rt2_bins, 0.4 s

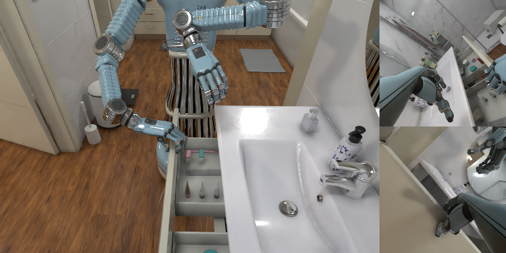R 561 -63 760, 20 19 -96, 0 98 20, 20, tips 16 70 128, 24 106 127, 6 107 127, -11 109 122, -28 113 106. L 505 60 964, -8 25 -97, -95 -31 0, 69, tips 17 -47 128, 25 -132 127, 7 -132 127, -12 -133 123, -28 -135 106. Camera 1203 7 1404, -77 -1 -64, -1 100 1

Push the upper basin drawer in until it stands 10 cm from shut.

0 128 171 127 128 128 128 243 128 128 128 128 128 128 128 128 128 128 128 128 128 128 128 128 127 128 128 128 128 92 128 128 128 128 128 128 128 128 128 128 128 128 128 128 128
